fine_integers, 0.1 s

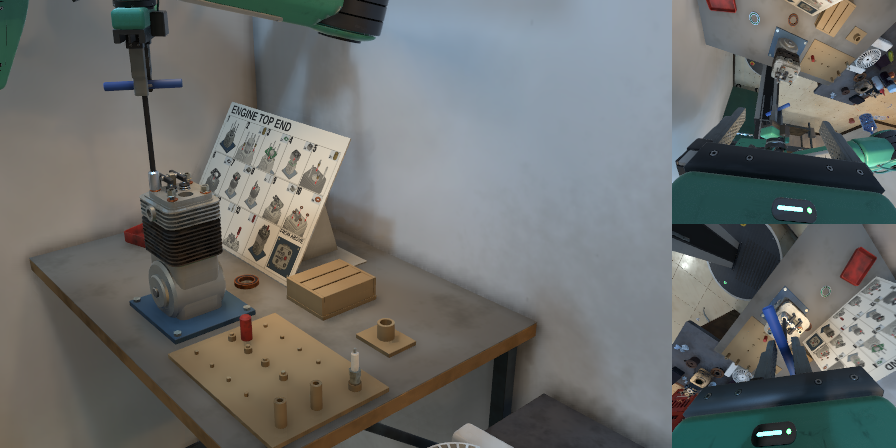R 372 -64 390, 0 1 -100, 78 63 0, 22. L 604 -60 558, -55 -7 -83, -1 -100 9, 110. Base. Camera -347 -987 610, 74 56 -38, 60 -80 -1
37214,-6377,39014,-13569,-28292,-64,2203,60351,-6022,55842,29295,-554,-8804,11000,0,0,0

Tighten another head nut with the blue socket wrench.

37218,-6408,39627,-12050,-28964,-66,2203,60348,-6032,55847,29298,-554,-8803,11000,7,8,1
